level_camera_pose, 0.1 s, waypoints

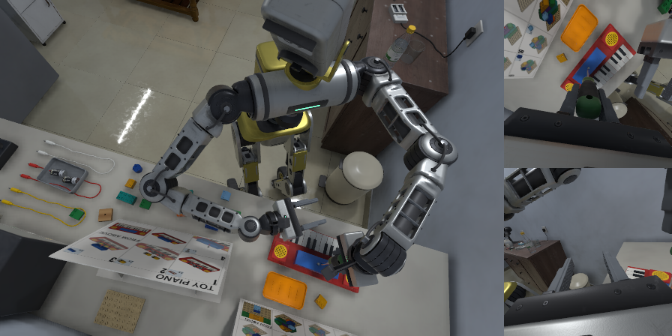R 235 721 180, 96 6 27, 27 0 -96, 54. L 269 685 40, 0 100 0, -14 0 99, 32. Base. Camera 937, 5 92 40, 100 -6 0
R559680295596506527527500404054 L567671260500600500486500599032 B500500500

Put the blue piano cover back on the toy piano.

L567671260500600500412500547023
